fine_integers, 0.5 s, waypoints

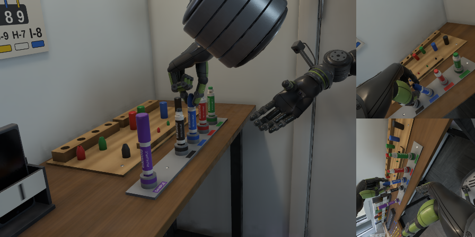R 232 113 833, -6 100 8, 61 10 -79, 96, tips 15 -12 123, 21 106 124, 4 106 125, -13 107 122, -28 104 102. L 357 243 852, 1 -3 -100, -97 -24 -1, 3, tips 10 -35 124, 19 -61 125, 7 -45 69, -10 -42 62, -21 -41 56. Camera -161 775 1045, 70 -65 -30, -70 -71 -6
23221,11325,83293,-14164,-5329,-4839,9600,1503,-1196,12309,2108,10565,12424,398,10619,12530,-1252,10669,12162,-2814,10438,10222,35722,24299,85204,24597,-19280,469,278,982,-3525,12374,1903,-6146,12503,706,-4461,6915,-967,-4151,6206,-2149,-4069,5586

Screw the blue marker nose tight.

23214,11339,83305,-14160,-5331,-4843,9600,1493,-1193,12310,2112,10562,12425,393,10616,12531,-1256,10666,12164,-2816,10434,10224,35703,24302,85172,24596,-19284,456,0,283,-3902,12415,2655,-5807,12499,703,-4460,6925,-968,-4150,6129,-2126,-4068,5542
